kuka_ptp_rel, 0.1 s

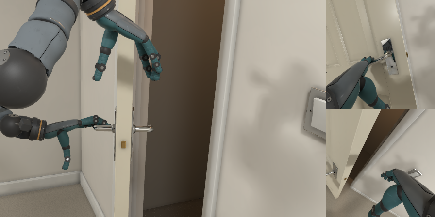R joints 111 33 -67 84 -105 102 -133, 504 -133 1221, 0 0 -100, 100 0 0, 96, tips 15 -12 123, 21 106 124, 4 106 125, -13 107 122, -28 104 102. L joints 44 56 -76 126 -23 -59 114, 492 111 946, 61 -35 -71, -79 -23 -57, 96, tips 16 36 106, 21 -131 106, 4 -131 108, -13 -132 104, -30 -124 85. Torso joints 732. Camera 253 -829 1387, 42 85 -31, 90 -42 6

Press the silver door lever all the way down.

L: PTP_REL {A1 -0.61, A2 -0.07, A3 0.76, A4 0.07, A5 1.11, A6 1.07, A7 2.70}
